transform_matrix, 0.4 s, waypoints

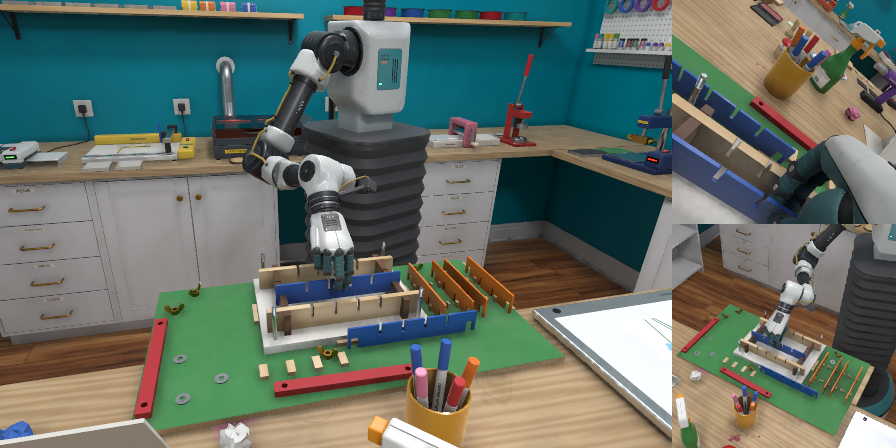R 450 -429 85, 8 -2 -100, 93 -35 8, 0, tips 15 39 124, 24 52 125, 5 53 125, -10 43 56, -22 42 51. Base. Camera 1050 -858 522, -76 52 -39, 56 83 2
matrix: 0.353 0.932 0.080 0.450 0.935 -0.353 -0.023 -0.429 0.007 0.083 -0.997 0.085; gripper: 0.000; thumb: 0.015 0.039 0.124; index: 0.024 0.052 0.125; middle: 0.005 0.053 0.125; ring: -0.010 0.043 0.056; little: -0.022 0.042 0.051
base: 0.000 0.000 0.000

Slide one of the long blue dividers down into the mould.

matrix: 0.354 0.932 0.080 0.446 0.935 -0.353 -0.023 -0.428 0.006 0.083 -0.997 0.082; thumb: 0.016 0.053 0.119; index: 0.021 0.044 0.121; middle: 0.005 0.046 0.121; little: -0.021 0.041 0.051
